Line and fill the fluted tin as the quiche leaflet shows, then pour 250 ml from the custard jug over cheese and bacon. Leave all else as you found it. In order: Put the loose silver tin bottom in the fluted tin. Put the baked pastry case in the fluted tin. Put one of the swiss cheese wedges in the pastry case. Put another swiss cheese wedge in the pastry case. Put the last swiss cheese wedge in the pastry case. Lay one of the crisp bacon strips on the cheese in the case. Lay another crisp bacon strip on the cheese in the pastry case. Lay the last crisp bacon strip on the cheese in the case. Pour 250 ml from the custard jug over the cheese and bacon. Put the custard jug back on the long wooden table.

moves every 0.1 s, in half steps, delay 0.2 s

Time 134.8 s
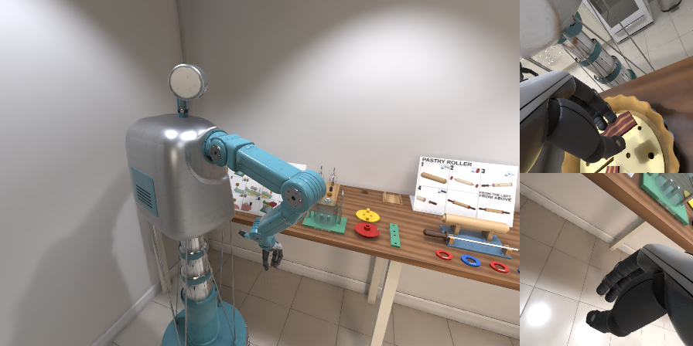C522 R510680448488598487567517572024t515527625i521567626m504567625e529574399 L413661595500600500492500600019t515470624i521436625m504436625e355587594

L500544502
L500530502
L498514500502498500500e504500503
hold
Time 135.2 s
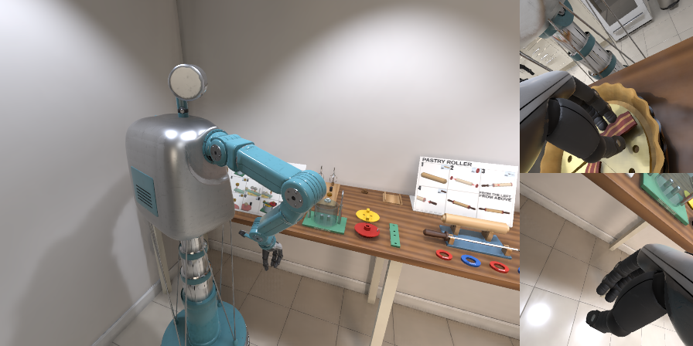C522 R510680448488598487567518572024t515527625i521567626m504567625e529574399 L413670595500600500492500600019t515470624i521436625m504436625e358592594

L500500500
hold
Lt501492498i500505499m500503499
Lt500497500i500502500m500501500
Lt500501500i500499500m500499500
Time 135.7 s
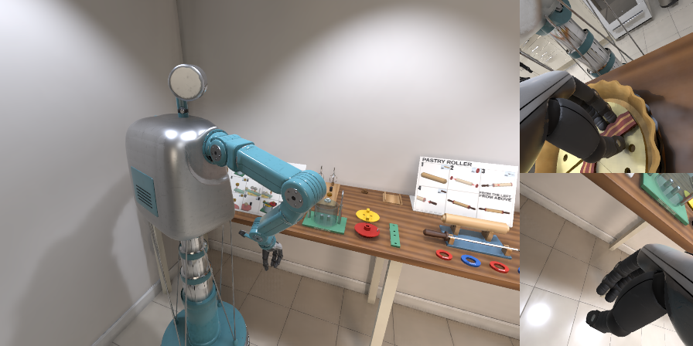C522 R510680448488598487567518572024t515527625i521567626m504567625e530574399 L413672595500600500491500600019t515470624i521436625m504436625e358592594

Lt500501500i500499500m500498500
Lt500502500i500498500m500498500
Lt500502500i500497500m500497500
Lt500505500i500495500m500495500
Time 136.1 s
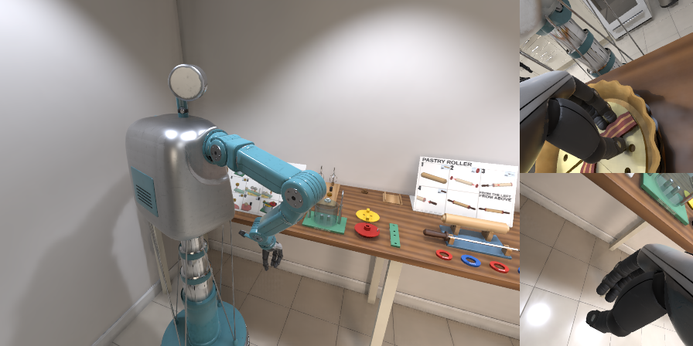C522 R510680448488598487567518572024t515527625i521567626m504567625e530574399 L413672595500600500491500600023t515472625i521435626m504434625e358592594

Li500495500m500496500
hold
hold
L500496500
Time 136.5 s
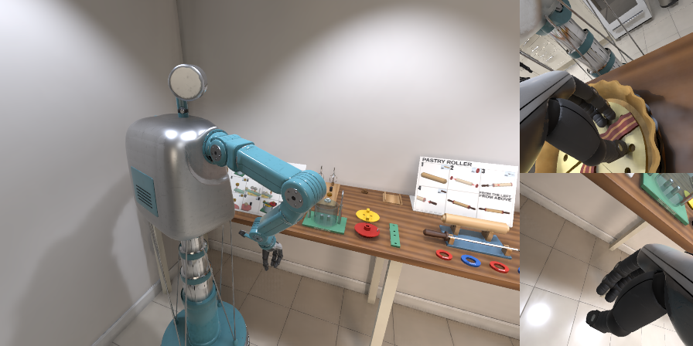C522 R510680448488598487567518572024t515527625i521567626m504567625e530574399 L413672595500600500491500600031t515476625i521431625m504430625e358592594

L500484500
L500470500
L500452500
L500442500
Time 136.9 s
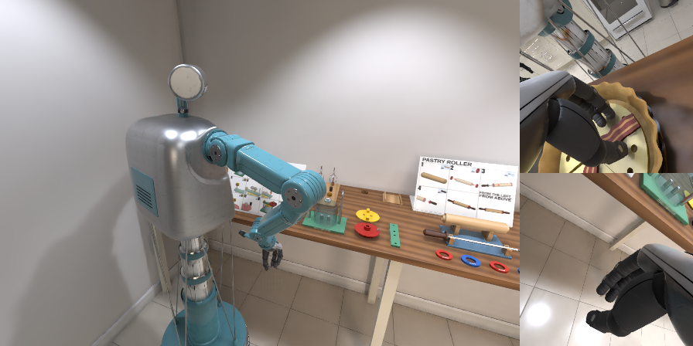C522 R510680448488598487567518572024t515527625i521567626m504567625e530574399 L413670595500600501491499600033t515477625i521429626m504429625e357592594

L500450500
L500468500
L500484500
hold
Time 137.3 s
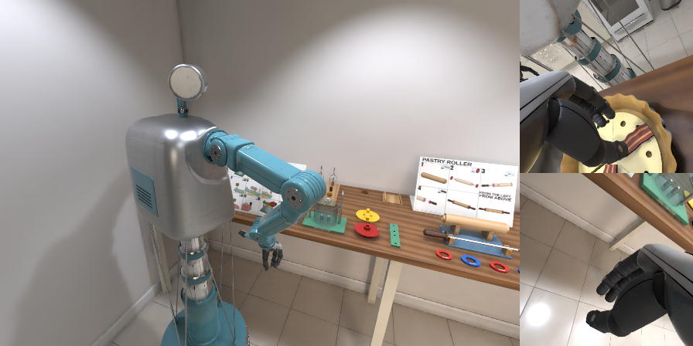C522 R510680448488598487567517572024t515527625i521567626m504567625e530574399 L413660595500600501491499600033t515477625i521429626m504429625e354587595

L500500500
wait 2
R502500498
R509500495496498497500
R520500489491498495500
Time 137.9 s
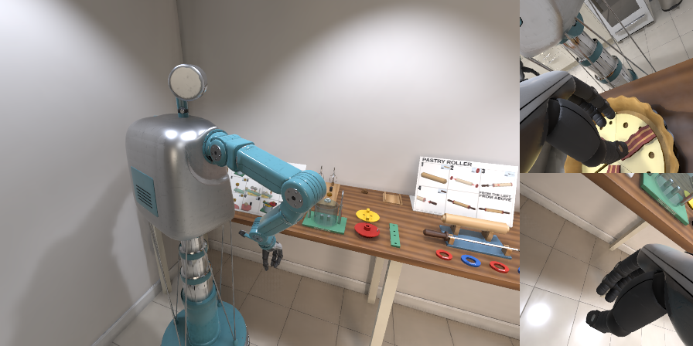C522 R510680448488598487567518572024t515527625i521567626m504567625e530574399 L413658595500600501491499600033t515477625i521429626m504429625e354586595

R531500482487496494500
R540500476483494493500
R549498471479494491500
R556492466473494490500
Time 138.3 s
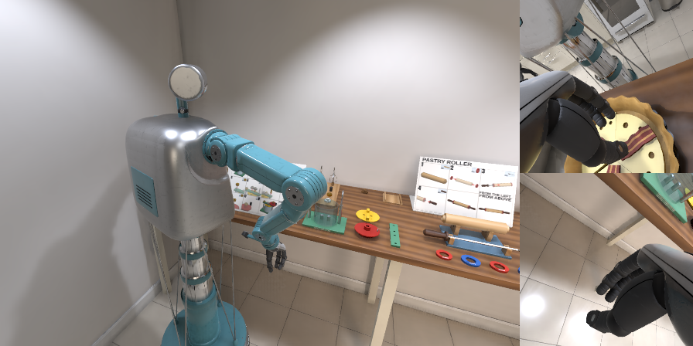C522 R515680445492598480566520572024t515527625i521567626m504567625e530572399 L413658595500600501491499600033t515477625i521429626m504429625e354586595

R561488458469492489500
R566482453467492491500
R566476451466492495500
R564468449464494499500
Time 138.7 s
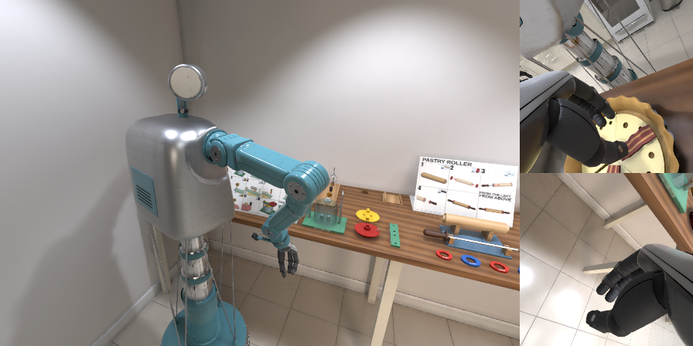C522 R528678436501592460564530571024t515527625i521567626m504567625e531568399 L413658595500600501491499600033t515477625i521429626m504429625e354586595

R561462446463494503500e497466493
R556456448465494507500
R550448451468494511500
R539444453471494516500e487460490
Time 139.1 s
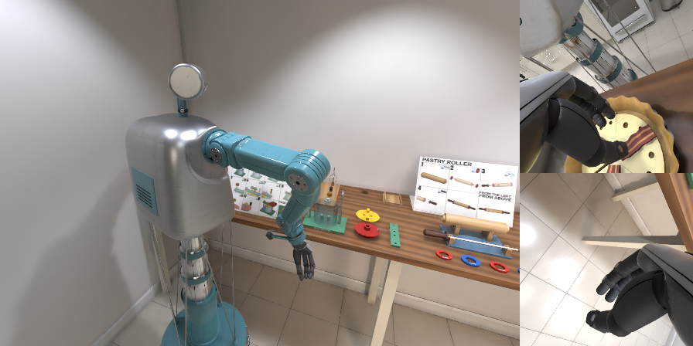C522 R542670424503578438561548563024t515528625i521567626m504566625e531560399 L413658595500600501491499600033t515477625i521429626m504429625e354586595

R532440462477496521500e482460485
R523438469484496526500e478466485
R513434478492494529500e476460484
R506434489499492532500e474464484
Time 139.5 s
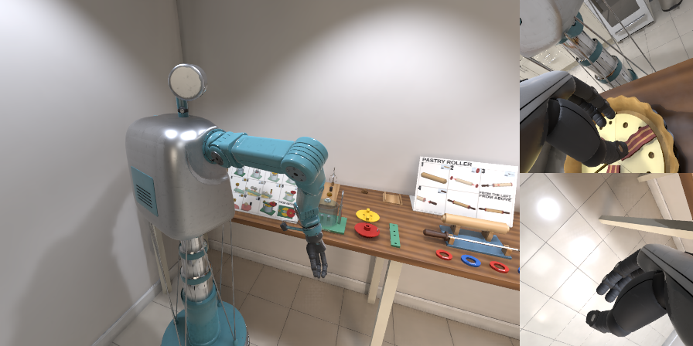C522 R550658414497565424551566555024t515528625i521567626m504566625e528552397 L413658595500600501491499600033t515477625i521429626m504429625e354586595

R502436498507492531500e472470484
R499438510518490531500e466474481
R497436518524486528500e464474481
R496436526531484525500e464480481
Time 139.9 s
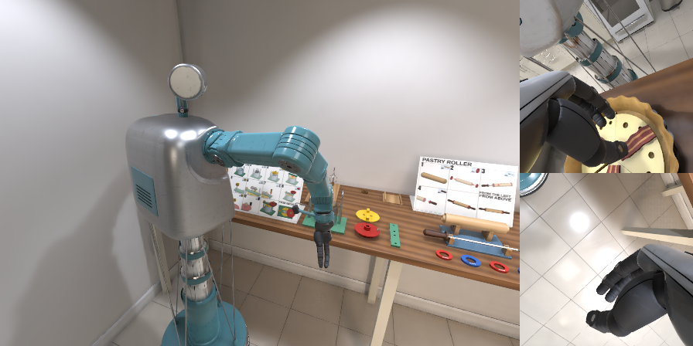C522 R551645412488564424535574557024t515528625i521567626m504566625e523544393 L413658595500600501491499600033t515477625i521429626m504429625e354586595

R497438532537482522500
R499438536542482516500
R500436540545480511500
R502436541546480505500
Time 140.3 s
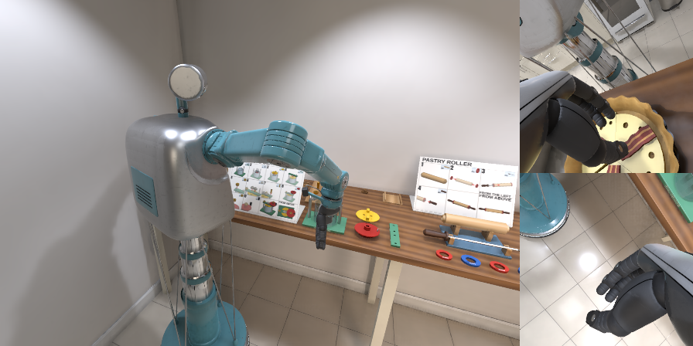C522 R550632418483577438514564576024t515528625i521567626m504566625e515540389 L413658595500600501491499600033t515477625i521429626m504429625e354586595

R504438539544480500500e468494485
R505440537543482496500e471492488
R505444533540484492500e471496488
R506448529536486491500e473502488
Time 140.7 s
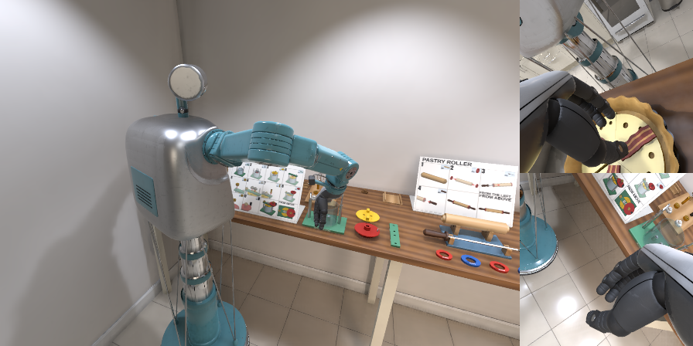C522 R550617429488594468497532595024t515528625i521567626m504566625e507538385 L413658595500600501491499600033t515477625i521429626m504429625e354586595

R507454523532488491500e479504491
R505460519525490492500e485502494
R504468515519492493500e487502494
R502478510515494494500e492502497
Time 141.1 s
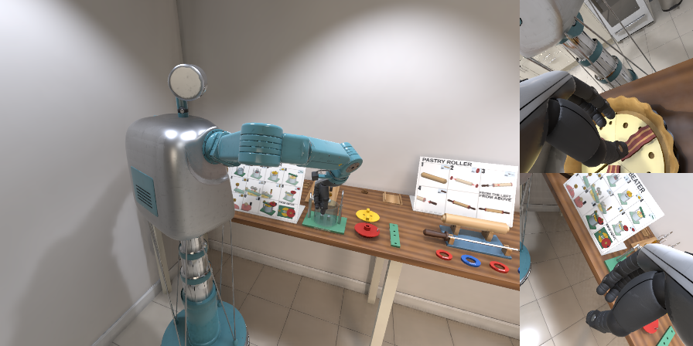C522 R552607436497600492489508599024t515528625i521567626m504566625e502538382 L413658595500600500491500600033t515477625i521429626m504429625e354586595

R501486504509498495500
hold
hold
hold
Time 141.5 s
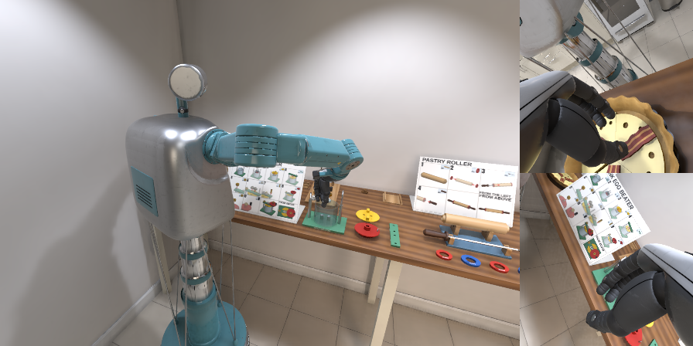C522 R553602438501600501485500599024t515528625i521567626m504566625e499538381 L413658595500600501491499600033t515477625i521429626m504429625e354586595

B500500502
B500499508
B500498518
B500497527
B500496536
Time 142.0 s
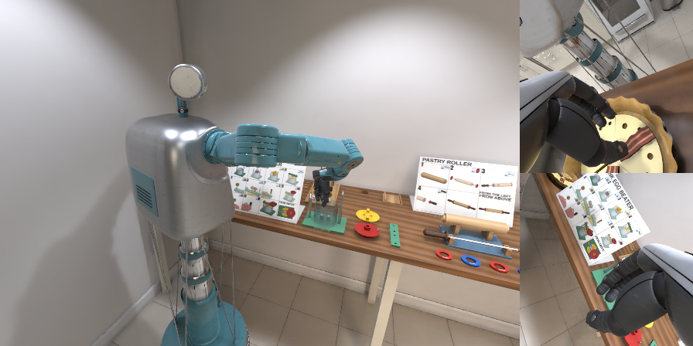C522 R553602438501600501485500599024t515528625i521567626m504566625e500538382 L412658595500600501491499600033t515477625i521429626m504429625e353586594

B500495544
B500495552
B499494558
R500500502 B499494564
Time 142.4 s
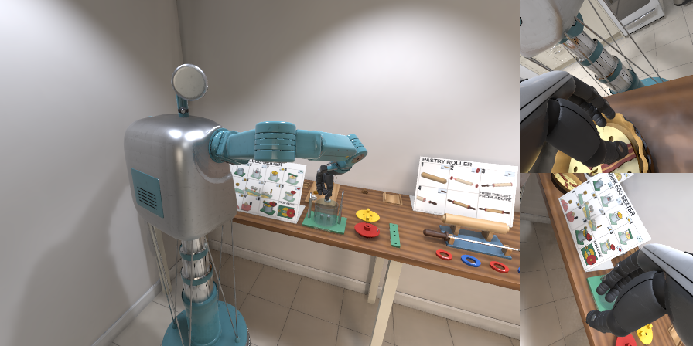C522 R558602452501600501474500597024t515528625i521567626m504566625e512538389 L401658592500600501480499598033t515477625i521429626m504429625e343586584

B500493569
B500492573
B500492576
B500492578
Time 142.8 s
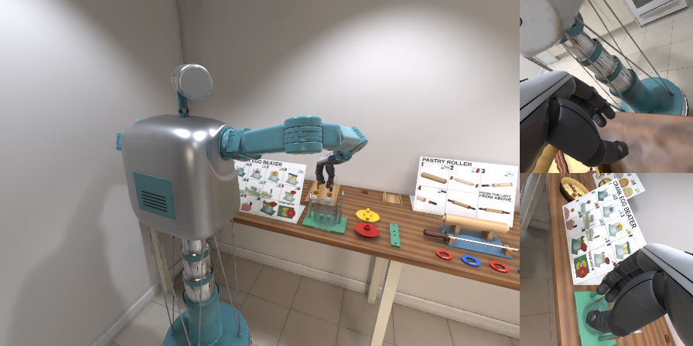C522 R563602473501600501458500591024t515528625i521567626m504566625e531538406 L385658585500600501464499593033t515477625i521429626m504429625e326586565

B500492579
R500500500 B500492579
B500492578
B499493575
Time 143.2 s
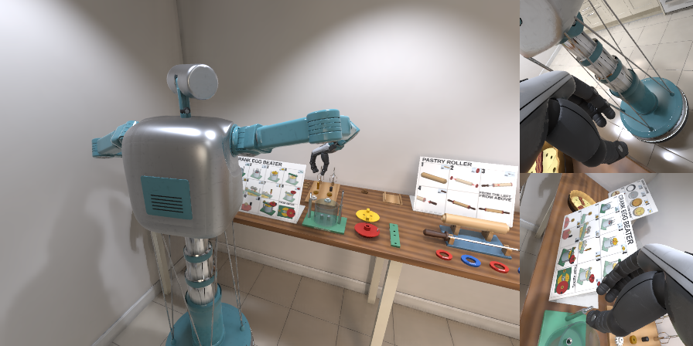C522 R564602508500600501436500576024t515528625i521567626m504566625e549538432 L362658568500600501440499580033t515477625i521429626m504429625e313586536

B499493571
B500493567
B500494562
B500494555
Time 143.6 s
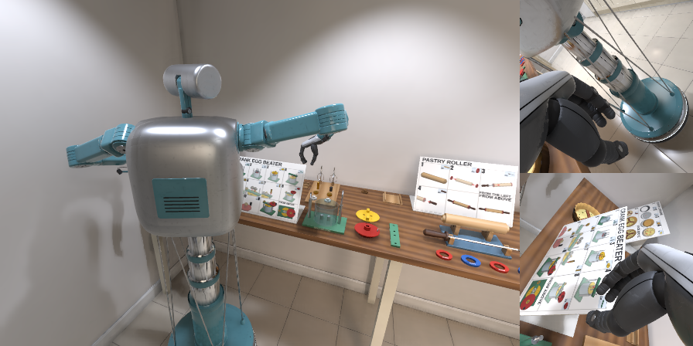C522 R557602538500600501420500559024t515528625i521567626m504566625e560538460 L347658549500600501423499564033t515477625i521429626m504429625e306586507

B500495548
B500496540
B500497532
B500498523
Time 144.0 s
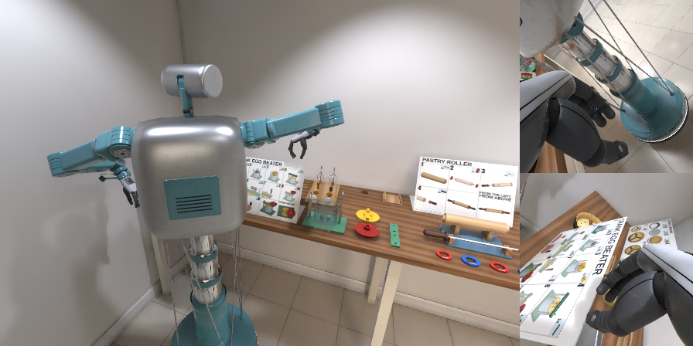C522 R547602558500600501410500544024t515528625i521567626m504566625e564538482 L339658533500600501413499549033t515477625i521429626m504429625e305586484

B499499514
hold
hold
hold
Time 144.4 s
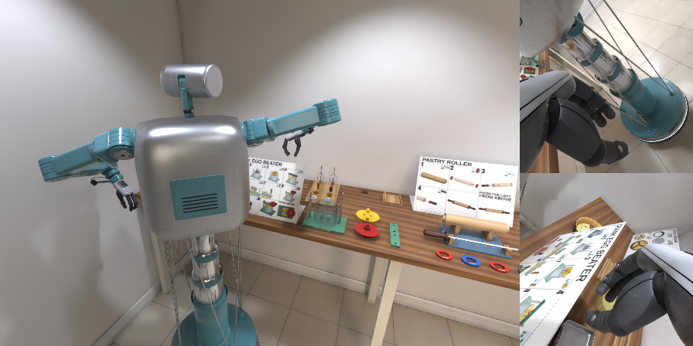C522 R542602567500600501407500537024t515528625i521567626m504566625e564538492 L336658525500600500410499543033t515477625i521429626m504429625e306586474

hold
hold
hold
R496510516t500497500i501503500m500503500
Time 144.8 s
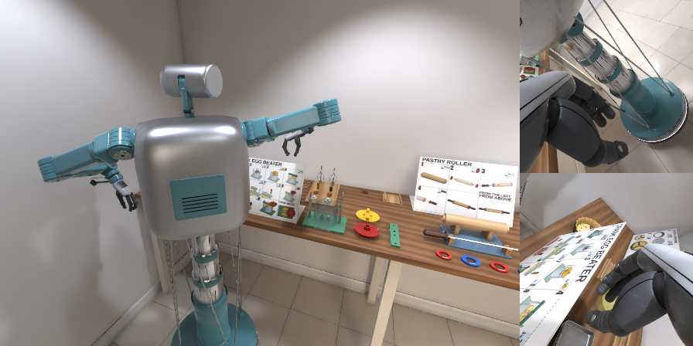C522 R542602566500600501407500537024t515528625i521567626m504566625e564538492 L336658525500600500410499543033t515477625i521429626m504429625e306586474

R489522537t500491500i501508500m500509500
R481536560t500486500i500514500m500514500
R479546576t500485500i500514500m500514500
R476552583
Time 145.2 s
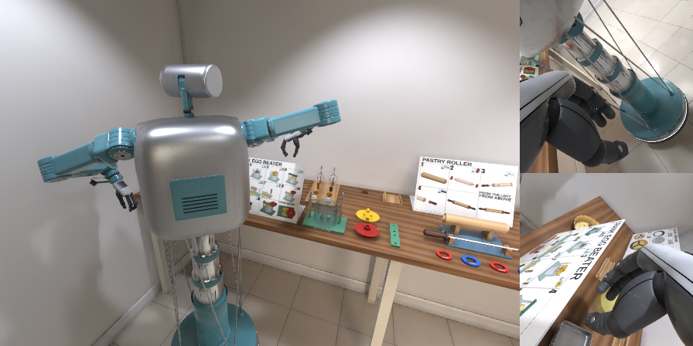C522 R540605572500600501407500537034t515523625i521571626m504572625e565539495 L336658525500600500410499543033t515477625i521429626m504429625e306586474

R473554587500500500500
R473554587
R473554587
R473554587
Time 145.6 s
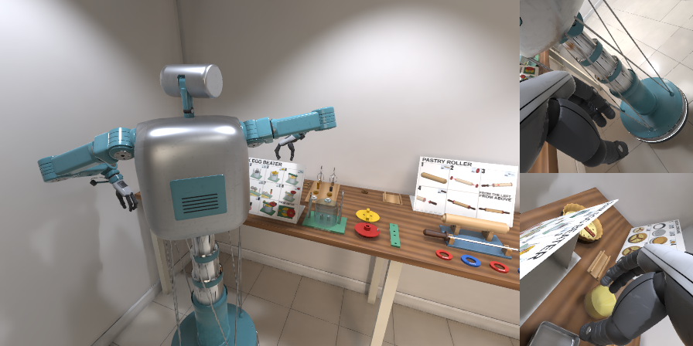C522 R535617589500600500407500537057t515510625i521583626m504583625e567548514 L336658525500600500410499543033t515477625i521429626m504429625e306586474

R473552587
R475552585
R476548579
R483536558
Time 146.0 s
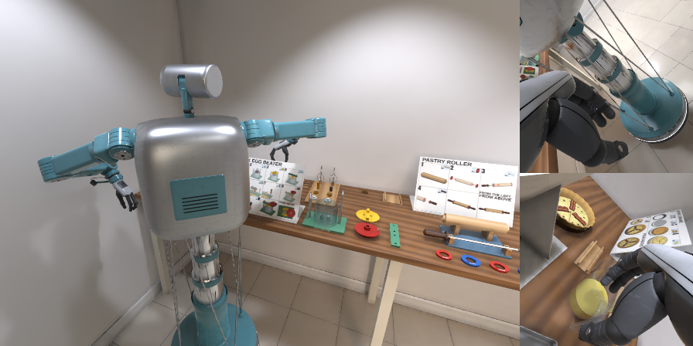C522 R530627606499600500407499537058t515510625i521583626m504583625e564562532 L336658525500600500410499543033t515477625i521429626m504429625e306586474

R488522539
R495508518
R499502506500500500500
hold
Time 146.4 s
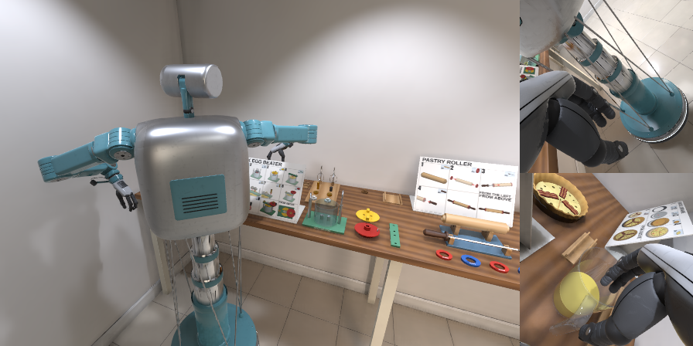C522 R525635619499600500407500537058t515510625i521583626m504583625e557571544 L336658525500600500410499543033t515477625i521429626m504429625e306586474

hold
R500520498
R499542496500502498500
R499556496500504500500
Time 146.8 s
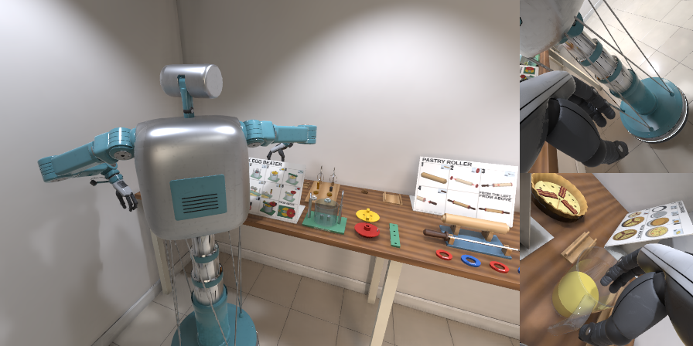C522 R525635619499600500407499537058t515510625i521583626m504583625e556572545 L336658525500600500410499543033t515477625i521429626m504429625e306586474

R498560498
R500550498500502500500
R500536498
R500518500
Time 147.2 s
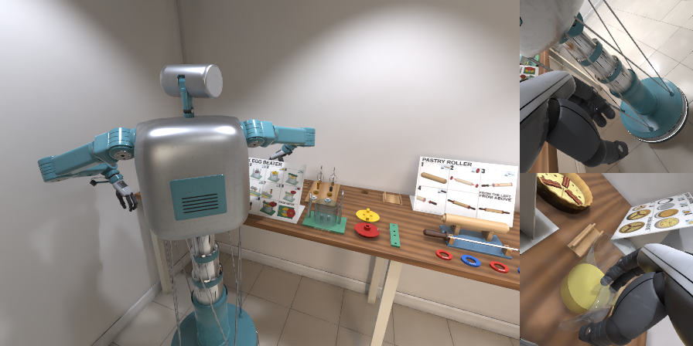C522 R525647619499600500408500539058t515510625i521583626m504583625e555576546 L336658525500600500410499543033t515477625i521429626m504429625e306586474

hold
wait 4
R500498500
hold
hold
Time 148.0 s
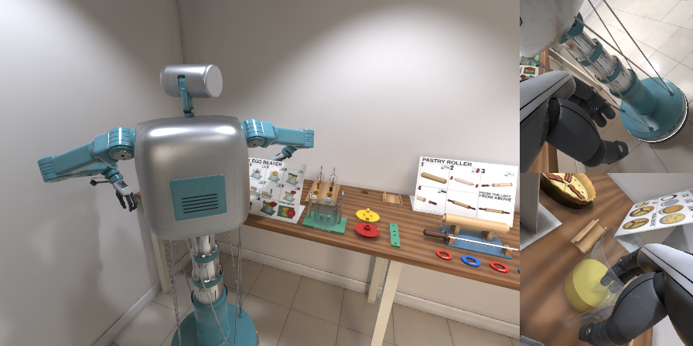C522 R525651618500600500408500539058t515510625i521583626m504583625e554578546 L336658525500600500410499543033t515477625i521429626m504429625e306586474

hold
Rt500507500i500495500m500495500
Rt500512500i500489500m500489500
Rt500513500i500489500m500488500
Rt500511500i500500499m500499500
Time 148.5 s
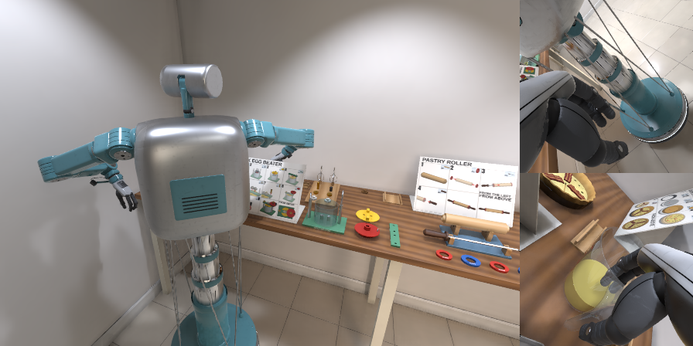C522 R525650619500600500408500539053t515513625i521581626m504581625e554578546 L336658525500600500410499543033t515477625i521429626m504429625e306586474

Rt500508498i500494498m500499499
Rt502523494i499485496m500494497
R498500500t503534488i499474494m500486496
Rt503535488i499474494
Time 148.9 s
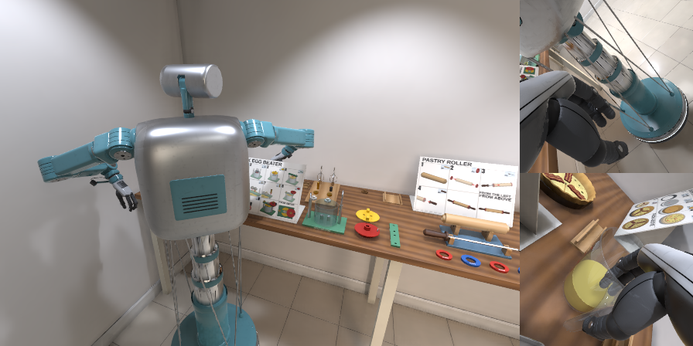C522 R525650618500600500408500539044t515519625i521578625m504578625e554578546 L336658525500600500410499543033t515477625i521429626m504429625e306586474

Rt503537487i499473493m500485496
hold
hold
hold
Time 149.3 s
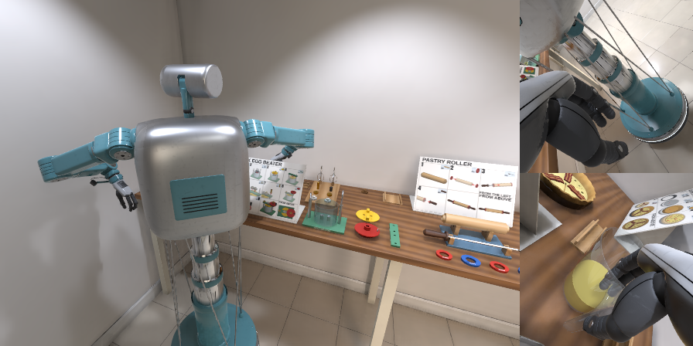C522 R525650618500600500408500539041t515520624i520576625m504576625e554578546 L336658525500600500410499543033t515477625i521429626m504429625e306586474

hold
hold
hold
hold
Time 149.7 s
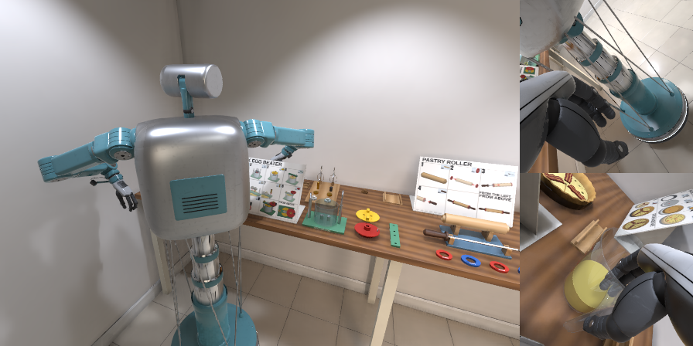C522 R525650618500600500408500539041t515520624i520576625m504576625e554578546 L336658525500600500410499543033t515477625i521429626m504429625e306586474

R500492500
R500480500
R500466500
R500452500
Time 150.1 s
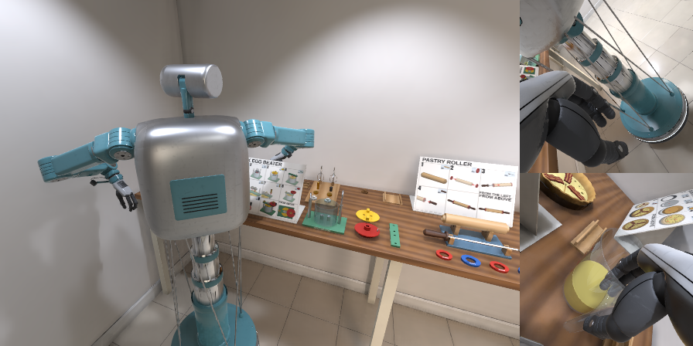C522 R525650618500600500408500539041t515520624i520576625m504576625e554578546 L336658525500600500410499543033t515477625i521429626m504429625e306586474

R500448502
R500458500502500502500
R500476500
R500488500
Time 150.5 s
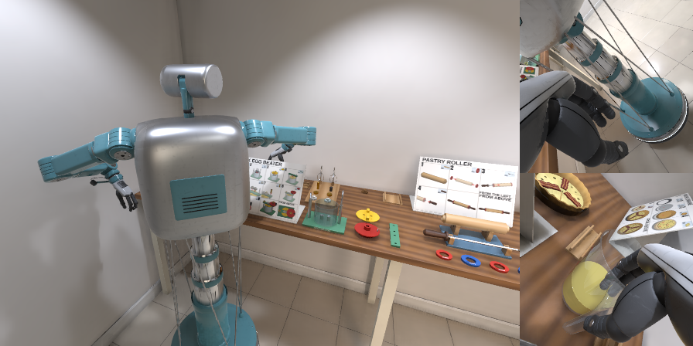C522 R525641618501600500408501539041t515520624i520576625m504577625e556574545 L336658525500600500410499543033t515477625i521429626m504429625e306586474

hold
hold
hold
R483488504502492502500
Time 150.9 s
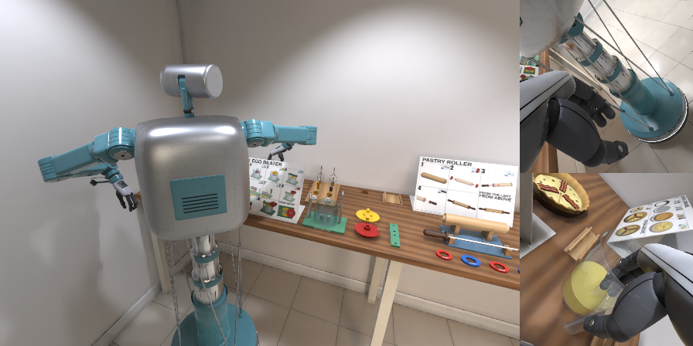C522 R525639618501600500408501539041t515520624i520576625m504577625e556573544 L336658525500600500410499543033t515477625i521429626m504429625e306586474

R464480509500482498500
R446472512499474496500t502536487i501472492
R435470515499468494500e467504548
R431470516499464492500
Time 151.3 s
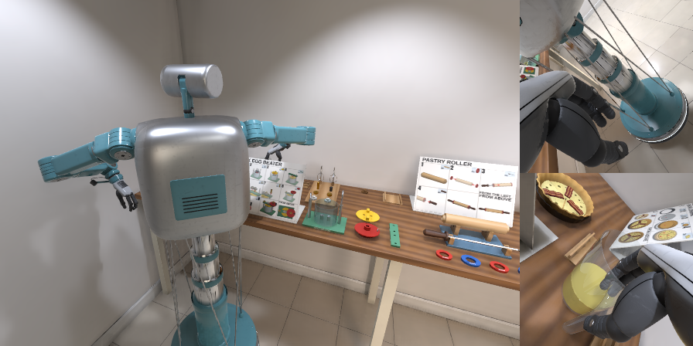C522 R520637620503600499405503531041t515521624i520576625m504577625e555574546 L336658525500600500410499543033t515477625i521429626m504429625e306586474

R431474516499462492500
R429478514499464492500
R429478514501464492500
R429480514501464492500
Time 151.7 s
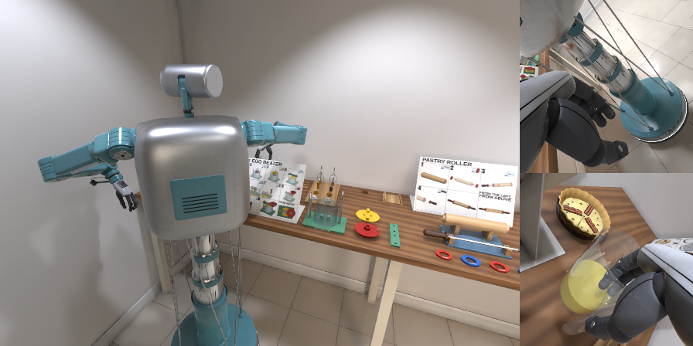C522 R508632622509600500401509508041t513520624i522576625m504577625e546575556 L336658525500600500410499543033t515477625i521429626m504429625e306586474

R429482514501464492500
R429484514503464492500
R431486514503464490500
R431488514503464490500t506537487i499474492m500484495
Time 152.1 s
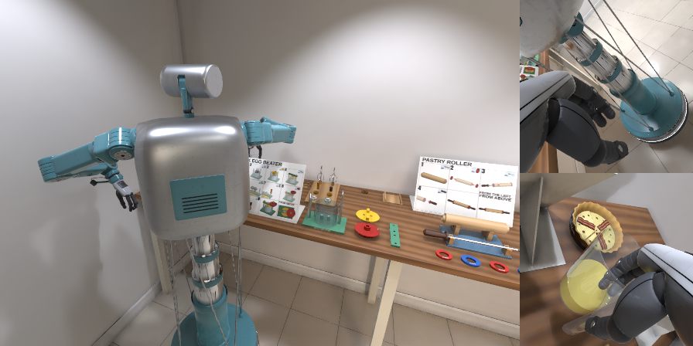C522 R493628626516599503403516482041t513520624i522576625m504577625e534575567 L336658525499600500410499543033t515477625i521429626m504429625e306586474

R429490514503464492500
R430492512505464493500
R431494512505464493500
R433498512505464493500
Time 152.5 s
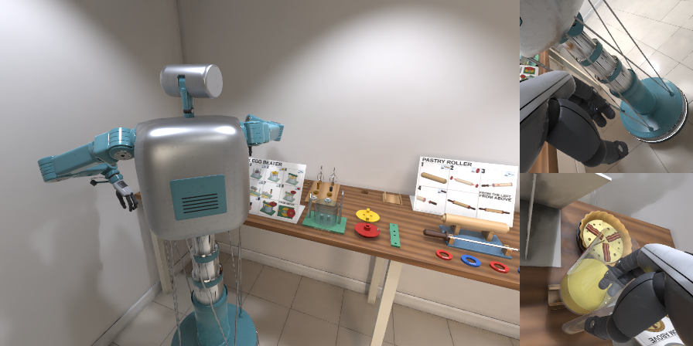C522 R477626629522597512415525454041t514520624i522576625m504577625e519574575 L336658525499600500410499543033t515477625i521429626m504429625e306586474

R433500512505466493500
R446500510507472495500
R463502505504480499500
R482500501502490500500
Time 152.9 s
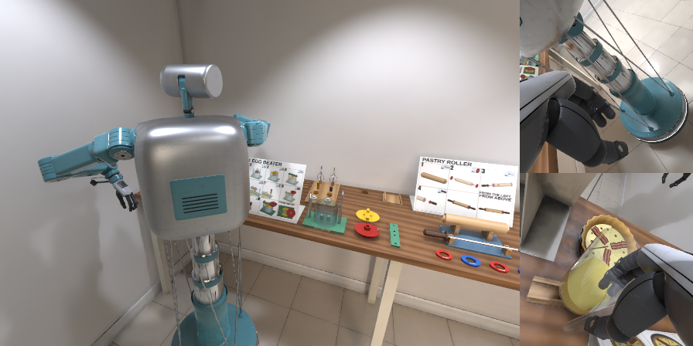C522 R464626632524595521429532437041t514520624i522576625m504577625e501572579 L336658525499600500410499543033t515477625i521429626m504429625e306586474

R494498501500496500500
R500496500
hold
hold
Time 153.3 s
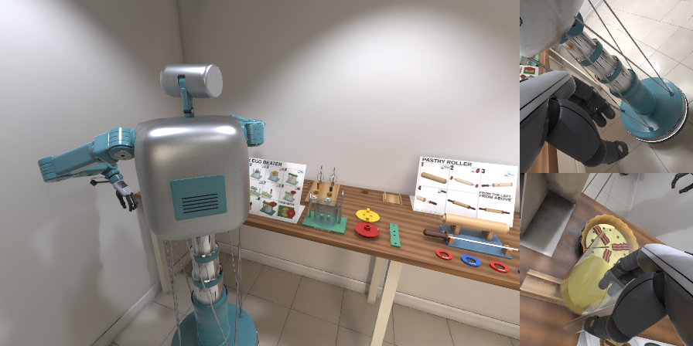C522 R459627633523594526436534431041t514520624i522576625m504577625e495572580 L336658525500600500410499543033t515477625i521429626m504429625e306586474

R493492493505500495500e512490500
R486488486514500486500t506537487
R481488477521500481500
R476492470526500477500
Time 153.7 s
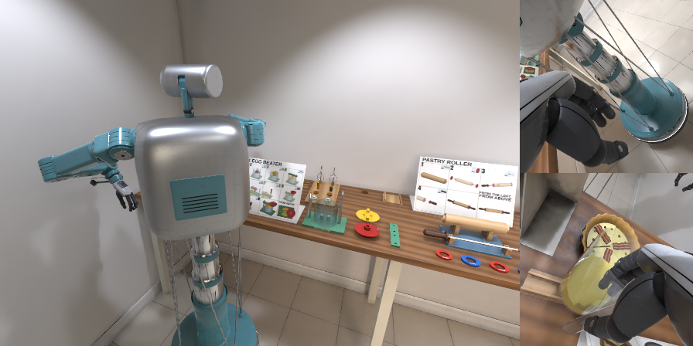C522 R458626633526592529437539432041t514520624i522576625m504577625e496571580 L336658525500600500410500543033t515477625i521429626m504429625e306586474

R470494467528500474500
R467498465530500474500
R467504465528500474500
R465508462528500474500
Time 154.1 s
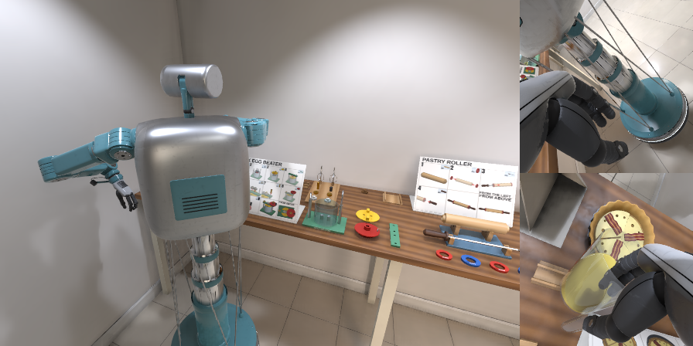C522 R454625627542578546447562443041t516520624i522576625m504576625e500570579 L336658525500600500410499543033t515477625i521429626m504429625e306586474

R465510462528500474500
R469510465528500474500
R476506474521500479500
R483502481515500484500
